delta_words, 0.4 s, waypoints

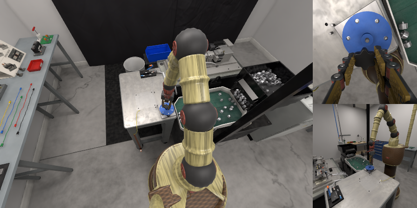R 84 911 544, 0 100 0, 98 0 -21, 38. Base. Camera 1039, 0 85 53, 100 0 0

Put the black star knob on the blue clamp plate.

R right 6 down 6 away 2 tipaway 0 close 38 B500500500
